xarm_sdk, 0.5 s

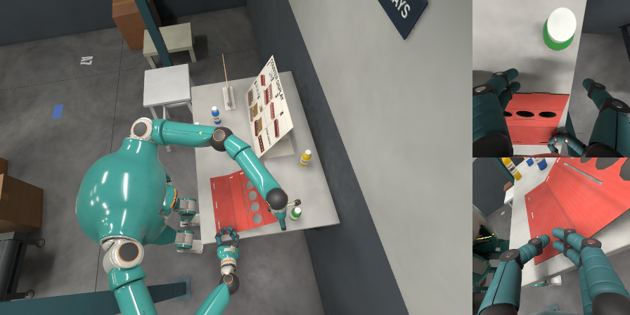R 386 -113 847, -12 87 -48, 92 -9 -39, 3, tips 0 -11 145, 12 9 147, -12 9 147. L 615 -53 908, 13 2 -99, 17 -99 0, 102, tips 0 60 146, 12 -59 147, -12 -59 147. Base. Camera 516 -282 1928, -8 43 -90, 100 1 -8
right.set_servo_cartesian([385.6, -112.5, 846.9, -141.1, -51.5, 52.0])
right.set_gripper_position(19)
right.move_thumb(0.0, -10.8, 145.3)
right.move_index(11.5, 9.1, 146.5)
right.move_middle(-11.5, 9.2, 146.5)
left.set_servo_cartesian([615.4, -53.4, 908.2, 179.8, -7.5, 9.6])
left.set_gripper_position(687)
left.move_thumb(0.0, 60.1, 145.8)
left.move_index(11.5, -59.1, 146.6)
left.move_middle(-11.5, -58.6, 146.8)
base.move(0.0, 0.0, 0.0)

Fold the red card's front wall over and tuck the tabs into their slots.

right.set_servo_cartesian([386.9, -112.8, 837.1, -140.9, -51.0, 51.7])
right.set_gripper_position(139)
right.move_thumb(0.0, -11.0, 145.4)
right.move_index(11.5, 9.4, 146.7)
right.move_middle(-11.5, 44.3, 152.9)
left.set_servo_cartesian([542.4, -64.8, 984.2, 179.7, -1.6, 22.6])
left.set_gripper_position(689)
left.move_thumb(0.0, 60.4, 145.9)
left.move_index(11.5, -59.4, 146.3)
left.move_middle(-11.5, -59.4, 146.8)
base.move(-0.1, 0.0, 0.0)
